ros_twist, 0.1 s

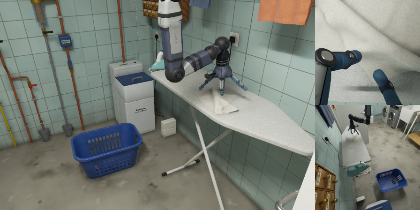R 289 -84 948, 12 -5 -99, 83 56 7, 29, tips 0 -22 146, 115 0 129, 0 23 147, -115 0 129. Base. Camera -662 -754 1466, 54 70 -47, 79 -62 -2

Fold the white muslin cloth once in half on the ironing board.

twist: {linear: {x: 0.215, y: 0.075, z: 0.006}, angular: {x: 0.09, y: 0.04, z: 0.01}}
gripper: {position: 0.030}
thumb: {thumb_x: 0.000, thumb_y: 0.000, thumb_z: 0.000}
index: {index_x: 0.000, index_y: 0.000, index_z: 0.000}
middle: {middle_x: 0.000, middle_y: 0.000, middle_z: 0.000}
ring: {ring_x: 0.000, ring_y: 0.000, ring_z: 0.000}
cmd_vel: {linear: {x: 0.000, y: 0.000}, angular: {z: 0.00}}
